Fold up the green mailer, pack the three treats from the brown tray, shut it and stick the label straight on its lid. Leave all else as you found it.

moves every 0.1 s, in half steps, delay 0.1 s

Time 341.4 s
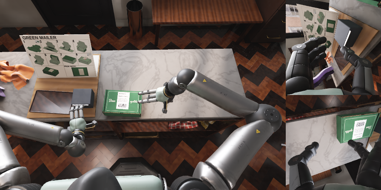C567 R520713334473596508404473502072t500454645i523603629m500544647r477603629e599635287 L415722322479542588509591459034t500527645i523475646m500475647r477475646e359643290

hold
hold
hold
hold
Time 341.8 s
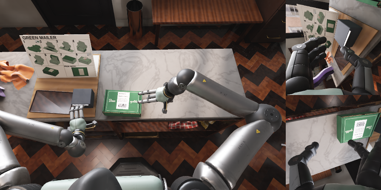C567 R520713334473596508404473502072t500454645i523603629m500544647r477603629e599635287 L415722322479543588509591459034t500527645i523475646m500475647r477475646e359643290

hold
hold
hold
hold
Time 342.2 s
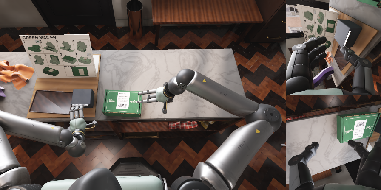C567 R520713334473596508404473502072t500454645i523603629m500544647r477603629e599635287 L415722322479543588509591459034t500527645i523475646m500475647r477475646e359643290

done
